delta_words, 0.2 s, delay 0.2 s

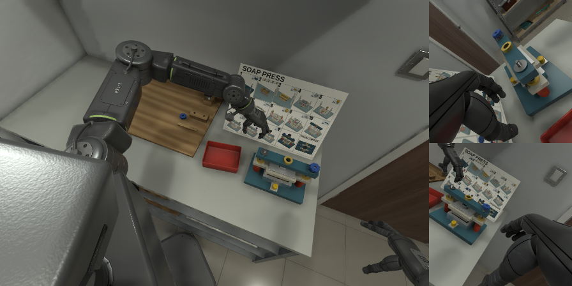R 375 503 52, -21 96 19, 31 -12 94, 81, tips 13 -10 103, 18 89 104, 3 90 105, -11 90 102, -24 88 86. L 167 592 437, 0 100 0, -96 0 28, 44, tips 13 -11 104, 20 -67 105, 5 -68 105, -8 -34 55, -18 -33 50. Base. Camera 753, 3 83 55, 100 -4 0

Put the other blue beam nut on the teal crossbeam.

R right 0t500500500 L left 97 down 39 away 65 cw 9 open 1t500501500i500499500r500500499l500499499 B500500500
